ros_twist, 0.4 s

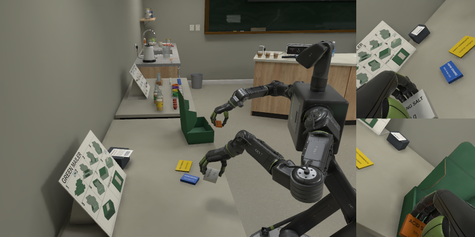R 463 -281 942, 13 3 -99, 98 18 13, 34, tips 14 21 124, 21 70 126, 3 70 125, -12 71 122, -27 66 109. L 446 249 943, 12 -1 -99, -98 14 -12, 49, tips 15 -13 124, 21 -77 125, 4 -77 125, -12 -78 122, -27 -73 109. Base. Camera 364 1275 1610, 20 -90 -38, -98 -22 -1

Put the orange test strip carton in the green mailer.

right_twist: {linear: {x: 0.090, y: -0.198, z: -0.008}, angular: {x: 0.02, y: -0.10, z: 0.21}}
right_gripper: {position: 0.019}
right_thumb: {thumb_x: 0.000, thumb_y: 0.000, thumb_z: 0.000}
right_index: {index_x: 0.000, index_y: 0.000, index_z: 0.000}
right_middle: {middle_x: 0.000, middle_y: 0.000, middle_z: 0.000}
right_ring: {ring_x: 0.000, ring_y: 0.000, ring_z: 0.000}
right_little: {little_x: 0.000, little_y: 0.000, little_z: 0.000}
left_twist: {linear: {x: 0.000, y: -0.001, z: 0.000}, angular: {x: 0.00, y: 0.00, z: 0.00}}
left_gripper: {position: 0.034}
left_thumb: {thumb_x: 0.000, thumb_y: 0.000, thumb_z: 0.000}
left_index: {index_x: 0.000, index_y: 0.000, index_z: 0.000}
left_middle: {middle_x: 0.000, middle_y: 0.000, middle_z: 0.000}
left_ring: {ring_x: 0.000, ring_y: 0.000, ring_z: 0.000}
left_little: {little_x: 0.000, little_y: 0.000, little_z: 0.000}
cmd_vel: {linear: {x: 0.000, y: 0.000}, angular: {z: 0.000}}
